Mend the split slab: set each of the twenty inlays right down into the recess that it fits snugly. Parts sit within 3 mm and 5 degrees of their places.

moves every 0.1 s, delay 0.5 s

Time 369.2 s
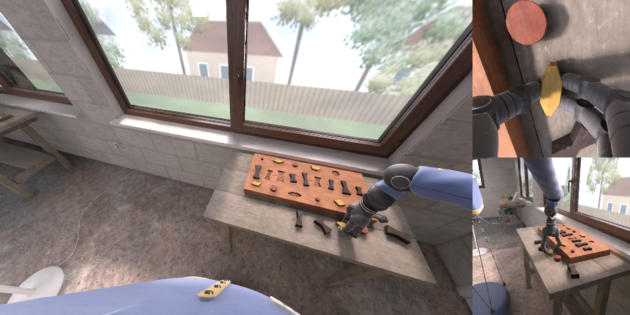C544 R629688326500600501450500413020t500478676i515521678m485520678e692552253

R460478531500494500500e484487547
R449492538499492500500
R444499540499491500500
R442497541500491500500e467500565
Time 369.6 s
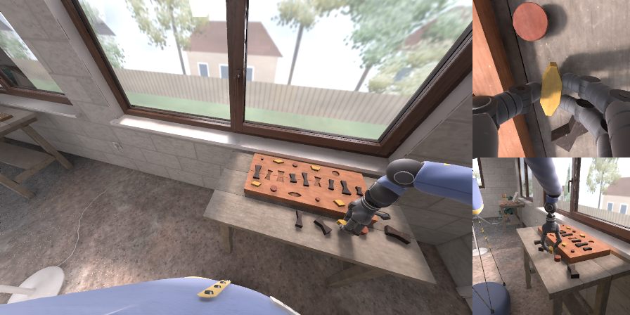C544 R626679328500600500452500412020t500478676i515521678m485520678e691547255

R445496541500491500500e463498562
R449497542501491500500e463500555
R455501536501492500500e468505544
R463503528501494500500e473507534
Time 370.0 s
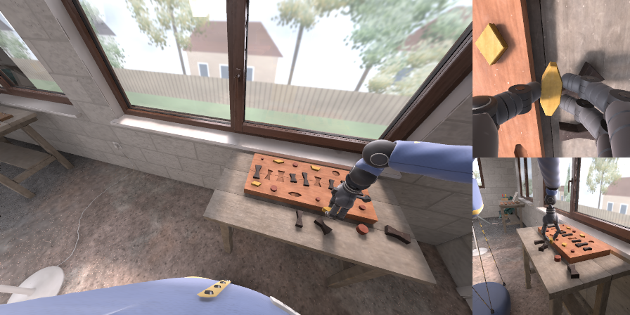C544 R610674341500600500461500408020t500478676i515521678m485520678e685544273

R477505517501497501500e484506519
R490503508501498501500
R497500502
hold
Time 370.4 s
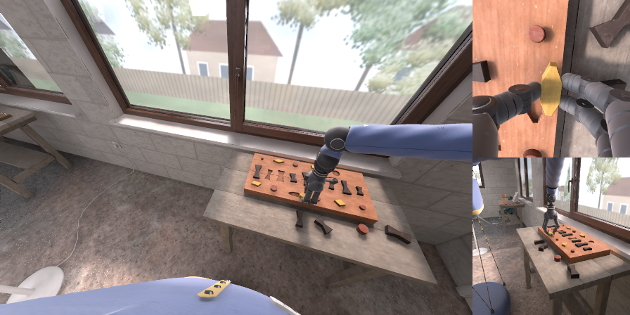C544 R587673359501600500474500404020t500478676i515521678m485520678e669543301

hold
hold
hold
R501501500500499502500
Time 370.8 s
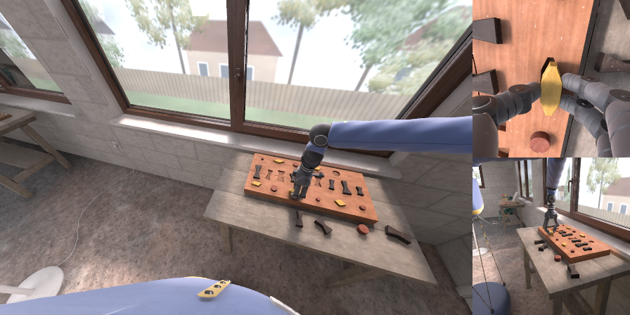C544 R578675366500600500479500402020t500478676i515521678m485520678e660545312

R502502500500498505500
R503502500500498505500
R502502500500499504500
R500502499500500502500
R499502499
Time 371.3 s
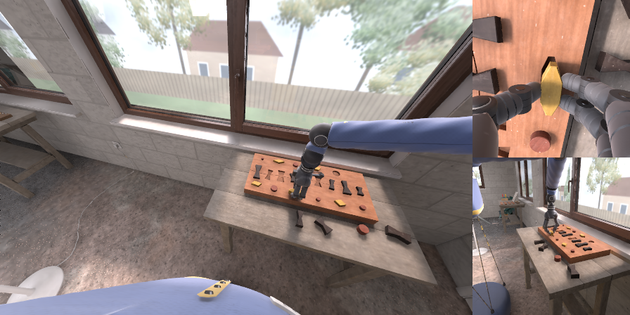C544 R578675366499600500479500402020t500478676i515521678m485520678e660545312

hold
R500500499500500499500
R501500499500500497500
R499500499499500496500
